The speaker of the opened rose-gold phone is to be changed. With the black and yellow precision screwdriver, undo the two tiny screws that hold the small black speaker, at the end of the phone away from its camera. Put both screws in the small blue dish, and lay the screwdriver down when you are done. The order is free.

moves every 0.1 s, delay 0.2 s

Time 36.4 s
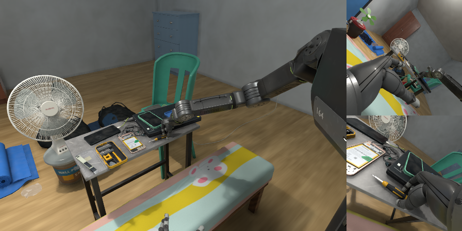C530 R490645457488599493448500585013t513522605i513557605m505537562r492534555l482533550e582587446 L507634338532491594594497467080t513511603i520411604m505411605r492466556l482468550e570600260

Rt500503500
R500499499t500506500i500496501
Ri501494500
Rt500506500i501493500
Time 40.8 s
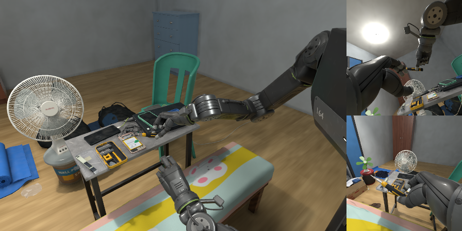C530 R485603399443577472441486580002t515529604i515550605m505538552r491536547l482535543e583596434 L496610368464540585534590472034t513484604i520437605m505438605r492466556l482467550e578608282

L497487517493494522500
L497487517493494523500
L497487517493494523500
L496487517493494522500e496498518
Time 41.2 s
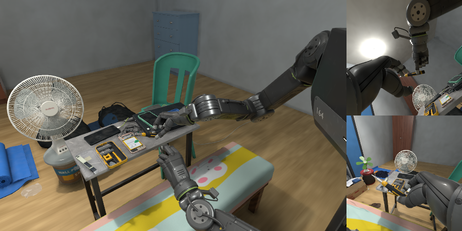C530 R485603399443577472442486580002t515529604i515550605m505538552r491536547l482535543e583596434 L494606374449535578513593466034t513484604i520437605m505438605r492466556l482467550e579609291

L497487517493494521500e492498513
Rt501515495 L496488516493494520500e490497510
L497490513495495518500e491497509
L498491510496496514500e493497507
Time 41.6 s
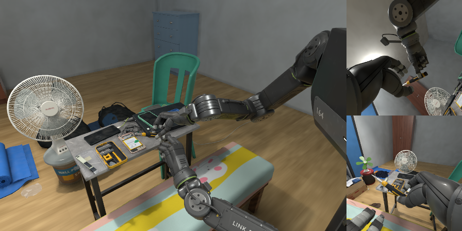C530 R485603399443577472442486580002t515529604i515550605m505538552r491536547l482535543e583596434 L492601380435527571491590458034t513484604i520437605m505438605r492466556l482467550e578608297

L499494506497498509500
hold
hold
hold
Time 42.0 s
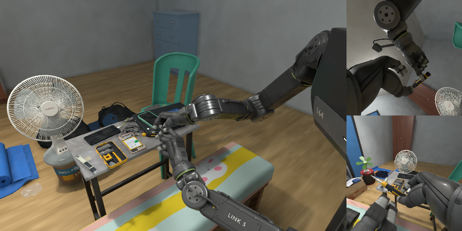C530 R485603399443577472442486580002t514529604i515550605m505538552r491536547l482535543e583596434 L490598384428519567478585453034t513484604i520437605m505438605r492466556l482467550e575607300

L501500499
hold
L497501503t500498500i500501500m500501500r500500499
L490502510t501489498i500505499m500506498r500500498l500500499e487496508
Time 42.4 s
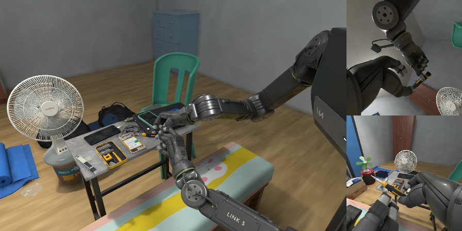C530 R485603399443577472442486580002t514529604i515550605m505538552r491536547l482535543e583596434 L490598384428518566477585452034t513484604i520437605m505438605r492466556l482467550e575607300

L483503516t500497500i500501500m500502500r500500499e478493513
L479505519t501489498i499506499m500506498r500500499l500500498e473490515
L479505519t499504501i500499501m500498501r500500501l500501500e473488515
L482504517l500500501e475488513
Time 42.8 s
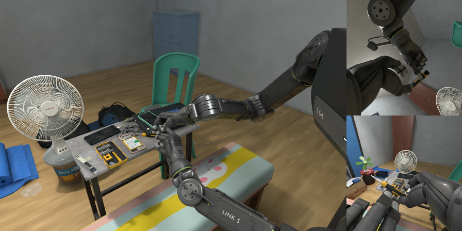C530 R485603399443577472442486580002t514529604i515550605m505538552r491536547l482535543e583596434 L487599387428518567477585452025t513478603i520440605m505441604r492466555l482467550e572606302

L487502513e481490510
Le488494505
hold
hold
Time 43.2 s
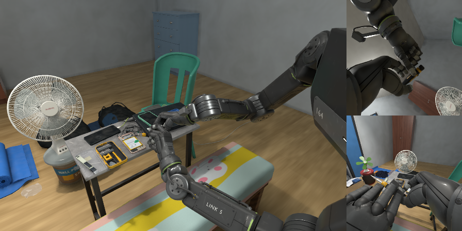C530 R485603399443577472442486580002t514529604i515550605m505538552r491536547l482535543e583596434 L481600393428518567477585452029t512481604i520439606m505440605r492466556l482467550e563603307

hold
hold
hold
hold
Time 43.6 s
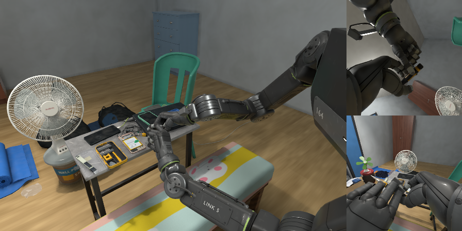C530 R485603399443577472442486580002t514529604i515550605m505538552r491536547l482535543e583596434 L480601394428518567477585452030t512482604i520439606m505440605r492466556l482467550e562602307

L501499498
hold
hold
hold
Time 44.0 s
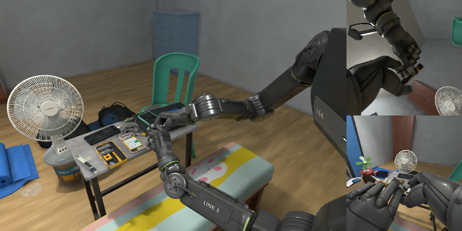C530 R485603399443577472442486580002t514529604i515550605m505538552r491536547l482535543e583596434 L480601394428518567477585452030t512482604i520439606m505440605r492466556l482467550e562602307

L500499499
Lt500497500i500504500m500503500
Lt500495500i500506500m500505500
Lt500495500i500506500m500505500
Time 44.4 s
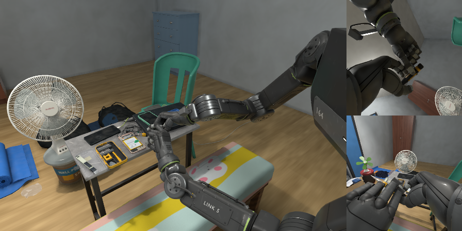C530 R485603399443577472442486580002t514529604i515550605m505538552r491536547l482535543e583596434 L480601394428518567477585452030t512482604i520439606m505440605r492466556l482467550e562602307

Lt500496500i500506500m500505500e497499498
Lt500496500i500506500m500505500
Li500507499m500505500
Lt500496500i500501499m500505500
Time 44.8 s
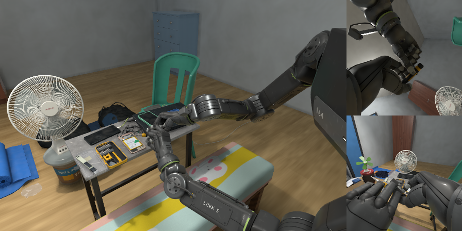C530 R485603399443577472441486580002t514529604i515550605m505538552r491536547l482535543e583596434 L480600394428518567477585452019t513477604i520445606m505445605r492466556l482467550e562602306

Lt500501500m500505500
Lm500503500
Lt500495499i499505499m500502499r500500499
Lt501489497i499507499m500503498r500500498l501500498
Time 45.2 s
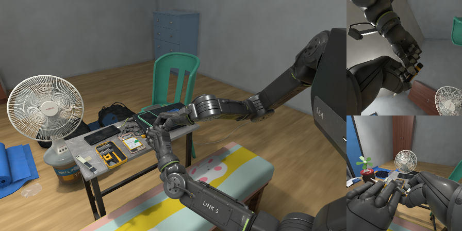C530 R485603399443577472441486580002t514529604i515550605m505538552r491536547l482535543e583596434 L480601394428518566477585452013t513475605i520447605m505450606r492466556l482467550e562602306

Lt501486496i499508498m500504497r500500497
Lm500505497
Lm499506497r500500498l501500498
Lr500500498
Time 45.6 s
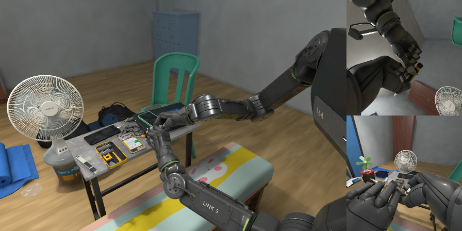C530 R485603399443577472441486580002t514529604i515550605m505538552r491536547l482535543e583596434 L480600394428518567477585452011t513473604i520449606m505451605r492466554l482467549e562602306

Rt500508498i500492498 Li499508498r500500498l500500498
Rt499500500i500499500
Rt500499500i500501500 Lm500505498r500500498l500500498
Rt501499500i501501500
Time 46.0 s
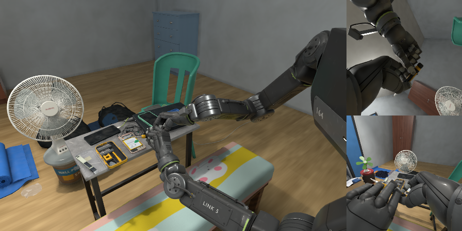C530 R485603399443577472441486580003t514528604i514550606m505538552r491536547l482535543e583596434 L480600394428518567477585452011t513473604i520449606m505451605r492466551l483467547e562602306

Rt501498500i500502500
Rt500498500i500502500 Lr500499498l500499498
Rt499492499i499508499m500499504r500500502l500500502
Rt499492500m500498506r500499503l500499503
